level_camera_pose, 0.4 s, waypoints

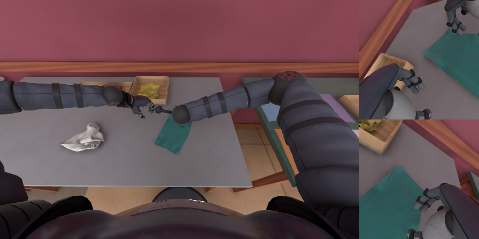R 22 531 369, 0 100 1, 27 -1 96, 38, tips 15 20 124, 24 73 125, 6 73 125, -10 40 67, -21 39 60. L -174 499 398, 0 100 -1, -60 -1 -80, 35, tips 15 -21 125, 24 -72 125, 6 -72 125, -10 -41 66, -22 -39 60. Base. Head 0 54. Camera 603, 0 81 58, 100 0 0
R505633342500600501527499596038t500500500i500500500m500500500r500500500l500500500 L456625349500600499440499420035t500500500i500500500m500500500r500500500l500500500 B500500500 E500500

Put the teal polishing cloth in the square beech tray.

R505633341501600501533499595038 L456625351499600500434499425035
